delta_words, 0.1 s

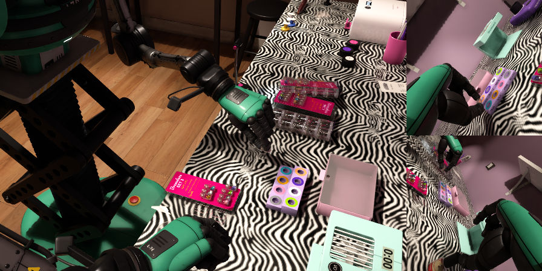R 10 499 293, 56 82 11, 54 -47 70, 40, tips 15 9 125, 15 84 126, 6 43 74, -10 40 66, -22 40 60. L 125 539 589, 50 84 -21, -50 48 72, 0, tips 15 -36 124, 16 -57 125, 7 -44 66, -10 -42 59, -22 -41 53. Camera 614, 0 66 75, 100 0 0

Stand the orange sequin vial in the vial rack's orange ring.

R right 0 close 1t500499500i500500500m500500500r500500500l500500499 L right 15 up 2 near 5 tipnear 4 ccw 6 tipleft 5t501493498i501505498m500500500r500499499l500500500
